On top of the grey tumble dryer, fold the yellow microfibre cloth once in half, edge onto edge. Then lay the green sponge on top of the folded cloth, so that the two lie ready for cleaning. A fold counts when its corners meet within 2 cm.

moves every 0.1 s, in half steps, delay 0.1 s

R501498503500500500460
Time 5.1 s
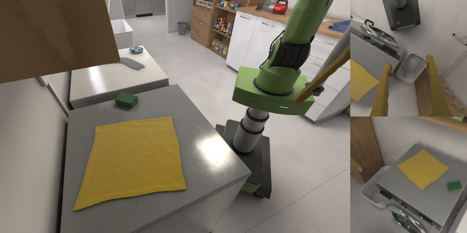C543 R590564323500600501593500463096e641453451

R490502499500502500460
R470510494500502500460
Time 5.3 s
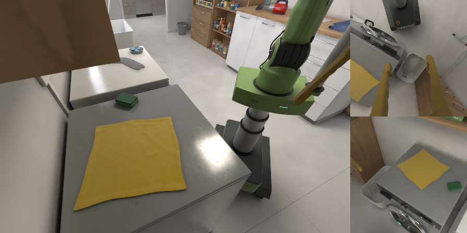C543 R590564323500600501593500463093e641453451

R447518488500504500460
R433524487499508502462
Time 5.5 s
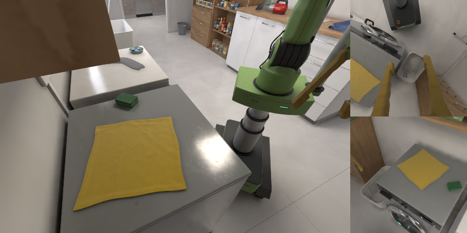C543 R586566322500600501593500462077e640453449

R421530483501510503500
R412538479501512503500
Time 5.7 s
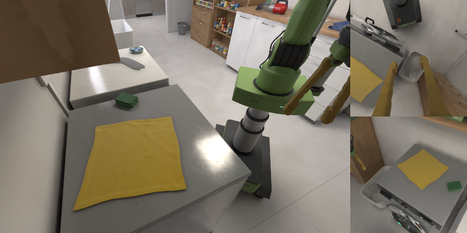C543 R578569320500600501591501459059e638453444

R404542477501514503500
R404544478501514504500
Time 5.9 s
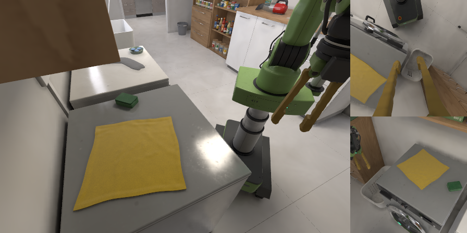C543 R569574317500600502589501455044e634453436

R406544477501516504500
R406546477501516504500
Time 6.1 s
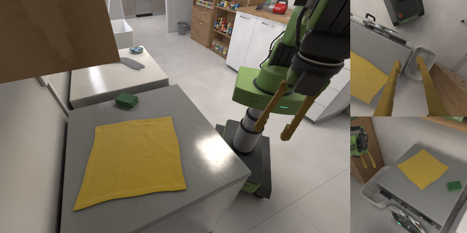C543 R556580314499600502586502449044e626455424

R408548478501516504500
R407550480501516504500
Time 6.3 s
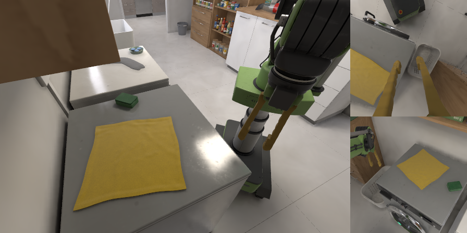C543 R546585312498600502583503444044e620457417

R408552478502516505500
R410552479502516505500
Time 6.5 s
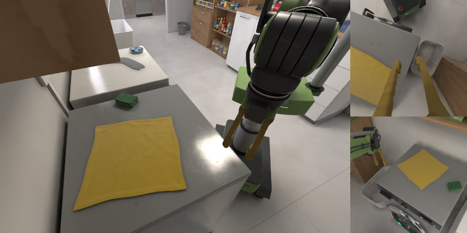C543 R539590310498600503580504440044e616458414

R412554479501516504500
R412556479499514502500
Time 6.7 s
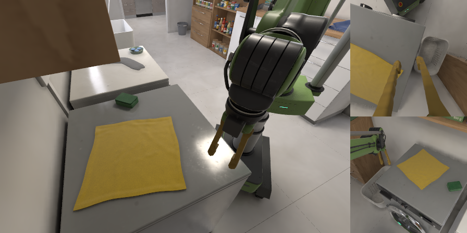C543 R529596307497600504576505435044e609461407

R420556480501512503500
R431552484501510503500
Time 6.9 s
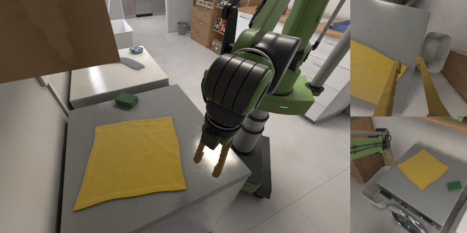C543 R520602305497600504573505432044e602465400

R445546489499508504500
R457538491499506502500
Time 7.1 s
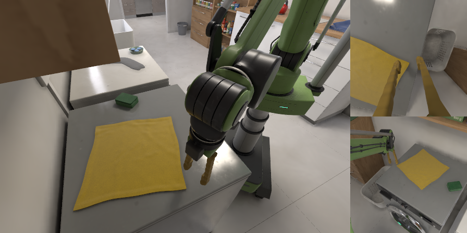C543 R513608303496600505570506429044e596470395

R474524495
R490510499
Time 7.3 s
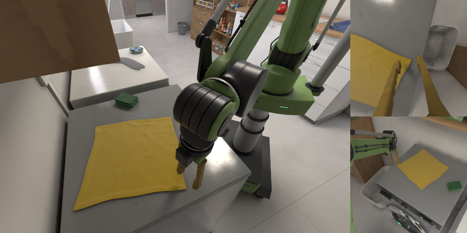C543 R509612302496600505569506428044e592473392

R499500502499500502500
hold
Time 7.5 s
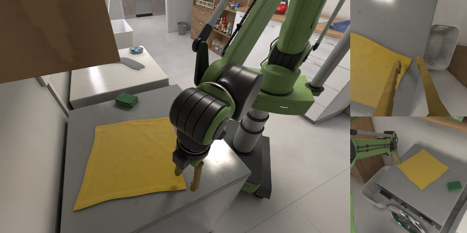C543 R508613302496600505569507428044e591474391

hold
hold
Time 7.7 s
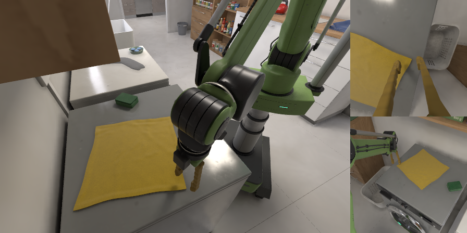C543 R508613302495600505569507428044e591474391

R501496503
R501494503
hold
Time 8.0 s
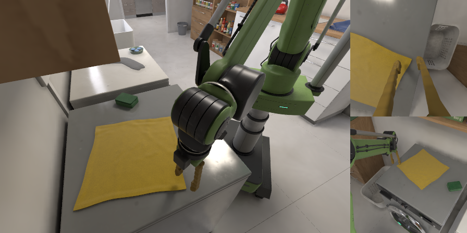C543 R508613302495600505569507428044e591474391

hold
hold
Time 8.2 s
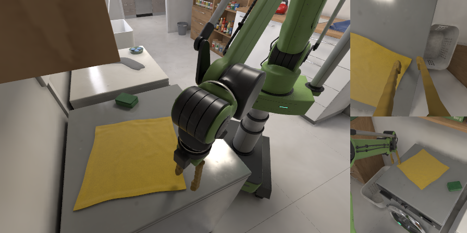C543 R508612302495600505569507428044e591474391

R500510500
R498522499
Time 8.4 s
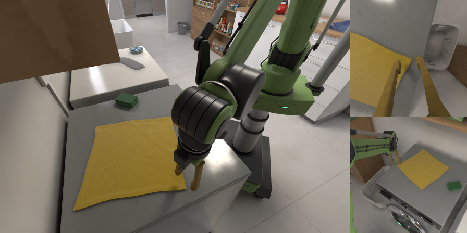C543 R508613302495600505569507428044e591474391

R498528499
R500528500
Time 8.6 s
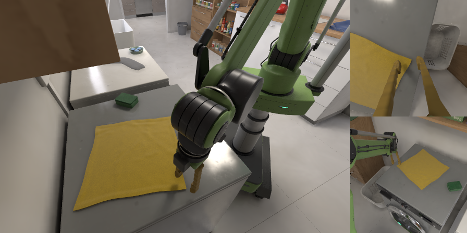C543 R508616301495600505569507428044e590475390

R500526500
R498522499
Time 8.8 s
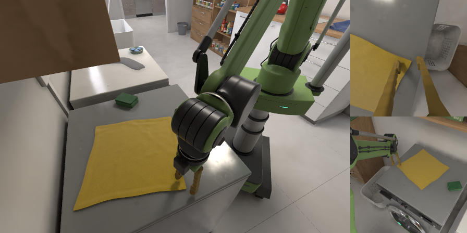C543 R508619301495600505569507428044e589476389

R499516502
R501512503
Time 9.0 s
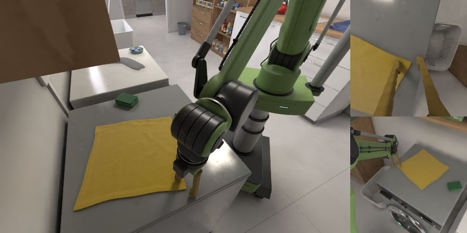C543 R508621301495600505569507428044e588477387

R501506503
hold
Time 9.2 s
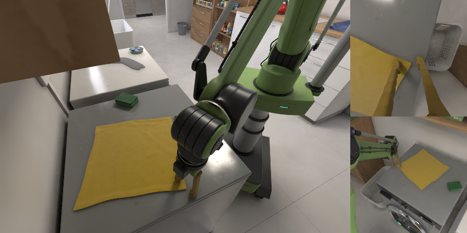C543 R508623301495600505569507428044e587478387

hold
R497502503500500500492
R494502506500500500483
R492502510
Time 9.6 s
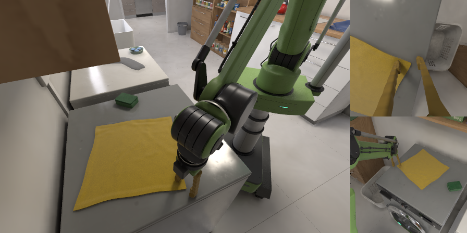C543 R508623301496600505569507428044e587478387

R490502511500500500477
R490502511
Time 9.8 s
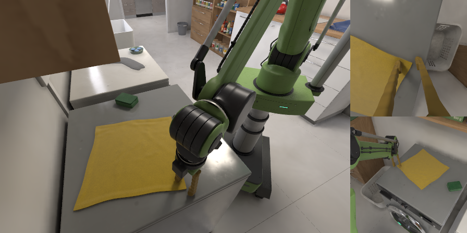C543 R507623302496600505569506428029e587478387

R492502510501500503490
R493502508499500502491
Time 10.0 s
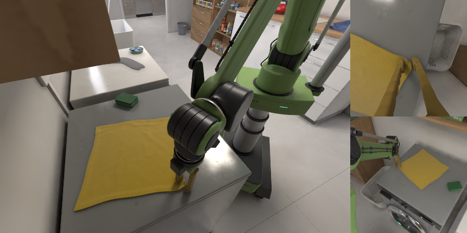C543 R506623303496600505569507428016e586478388

R493502508500500500493
R493502508500500500495
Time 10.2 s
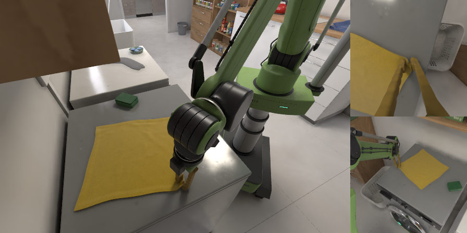C543 R505623304495600505569507428006e586477388

R496502505
hold
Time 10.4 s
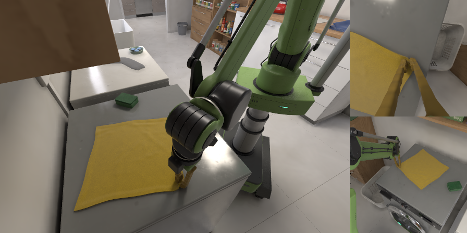C543 R505623304495600505569507428004e586477388

R499500504
R499498502500500500490
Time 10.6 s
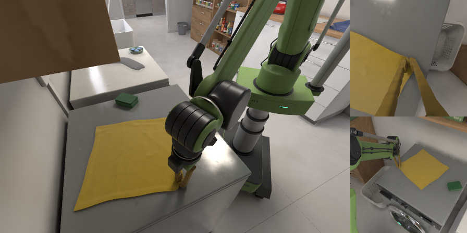C543 R505623305495600505569507428004e586477388

R499492504
R500476506499496497500
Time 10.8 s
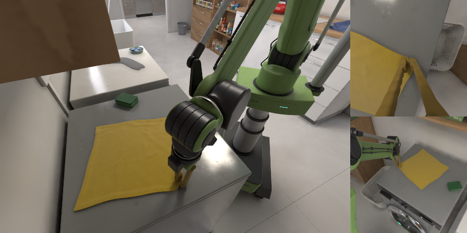C543 R505622305495600505569507428003e586477388

R500456513499492497500
R501440522497488497500
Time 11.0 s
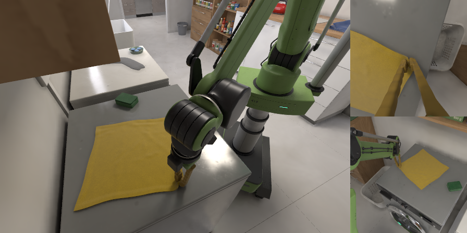C543 R504619306496600505570506429003e588475391

R501430532497484497500
R500422547497480497500
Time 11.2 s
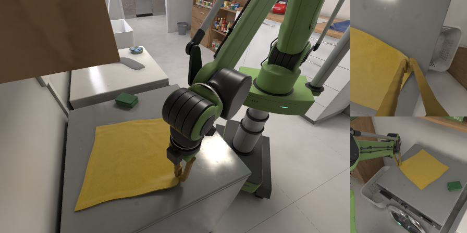C543 R505613308497600504574505433003e590472395

R501420558495476496500
R499428570495478496500
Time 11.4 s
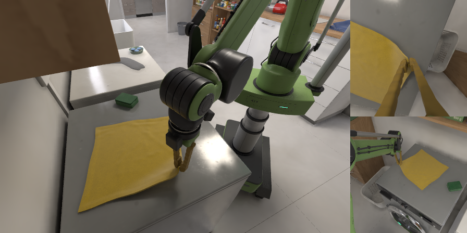C543 R504606312498600503578504437003e592470398

R493436580497482497500
R491448584499496497500
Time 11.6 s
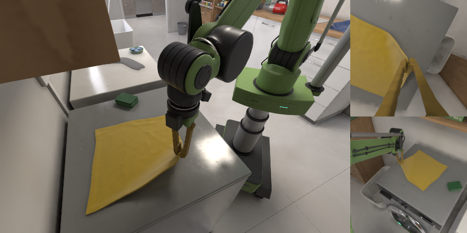C543 R504599319499600500583501444003e596466405

R491462586501510498500
R489476585502524501500
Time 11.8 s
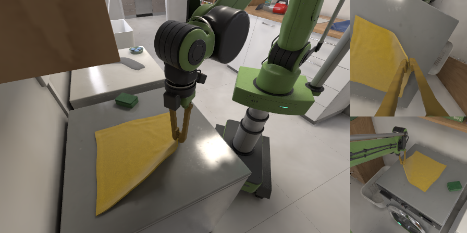C543 R503593327500600499584499446003e600463411

R487484585502532501500
R488492583502534501500
